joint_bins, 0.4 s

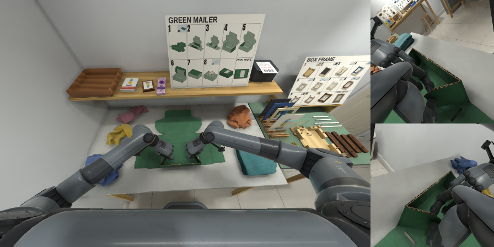R joints 35 48 -66 108 82 -55 -56, 402 -48 42, 0 0 -100, -31 95 0, 0, tips 16 36 107, 24 53 108, 6 45 63, -14 42 56. L joints 10 41 -39 111 70 -71 -62, 393 104 41, 0 0 -100, 21 98 0, 0, tips 17 -36 107, 25 -54 108, 6 -45 64, -14 -43 56. Torso joints 768. Base. Head 0 53. Camera 124 0 714, 60 0 -80, 0 -100 0

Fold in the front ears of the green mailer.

112 142 132 145 83 149 196 18 129 123 129 129 133 128 128 127 132 128 127 132 107 129 141 141 95 142 178 15 127 132 128 128 124 128 128 129 132 128 129 131 128 128 128 128 128 128
